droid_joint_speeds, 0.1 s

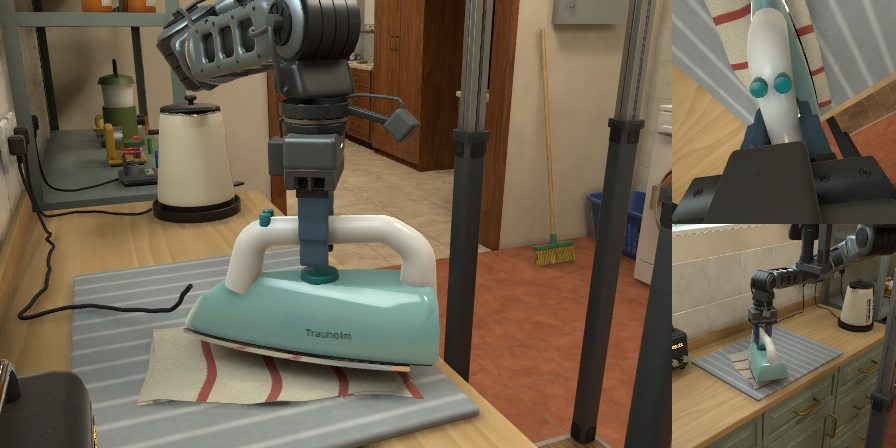R joints 26 61 -103 128 60 -99 130, 590 233 150, 0 0 -100, -46 -89 0, 34. Torso joints 484. Camera 794 808 370, -35 -89 -30, -93 37 0

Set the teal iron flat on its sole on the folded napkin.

[0.01, -0.06, -0.10, -0.02, -0.10, 0.04, 0.01, 1.00, 0.002]
